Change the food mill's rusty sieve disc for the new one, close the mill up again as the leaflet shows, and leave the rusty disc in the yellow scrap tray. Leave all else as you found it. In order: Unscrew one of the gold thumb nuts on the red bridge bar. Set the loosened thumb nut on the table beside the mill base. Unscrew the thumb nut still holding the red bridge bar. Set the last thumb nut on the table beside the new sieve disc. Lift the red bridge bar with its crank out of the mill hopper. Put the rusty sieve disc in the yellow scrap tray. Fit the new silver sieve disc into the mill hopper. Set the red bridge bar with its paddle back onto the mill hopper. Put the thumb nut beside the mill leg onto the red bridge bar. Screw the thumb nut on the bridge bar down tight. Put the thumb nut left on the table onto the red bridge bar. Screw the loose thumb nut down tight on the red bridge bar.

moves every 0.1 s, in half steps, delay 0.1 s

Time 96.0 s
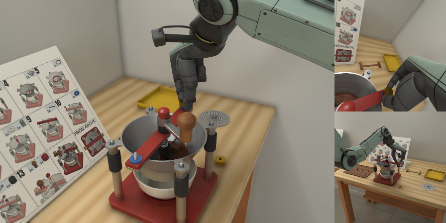C531 R508575390501600500469501595008t521537648i521576650m508553580r487549572e592530316

R500502500497438503500
R500502500498440501500m500501498r500501498
R500500500500440503500
R500500500498440501500m500501499r500502499
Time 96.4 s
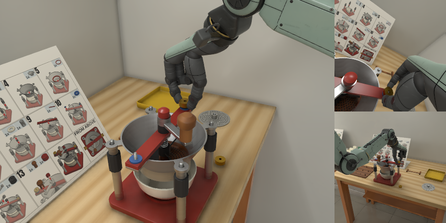C531 R508575390501600500429501571008t520537648i521576650m508553577r487550569e597531318

R500500500498440501500
R500500500498438501500
R500500500498436501500
R500500500499434498500
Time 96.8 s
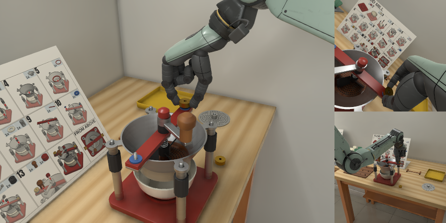C531 R508575391501600500405501531009t520537648i521576650m508554576r487552568e597529324

R500500500499432498500
R500500500498430501500
R500500500498428501500
R500500500499428498500
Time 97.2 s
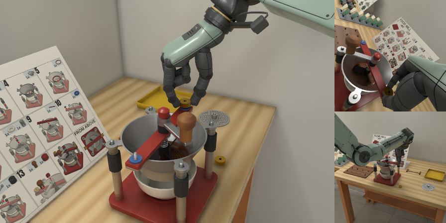C531 R508575391500600500402501479009t520537648i521576650m508554576r487552568e592522336

R500500500499436498500
R500500500500444500500
R500500500500448500500
R500500500499456498500
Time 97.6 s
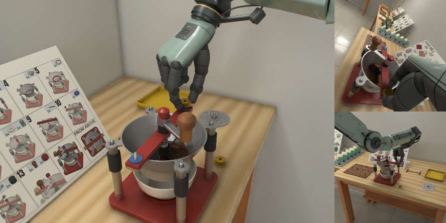C531 R508575391500600500424500435009t520537648i521576650m508554576r487552568e582509348

R500502500499464498500
R500502500500474500500
hold
R499500498502498499500
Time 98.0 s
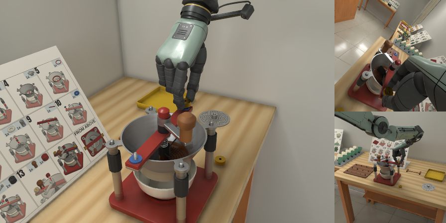C531 R508575391500600500446500416009t520537648i521576650m508554576r487552568e574495356

hold
hold
Rt500507498i501493498
R500500500500502500500t500501500i500500501
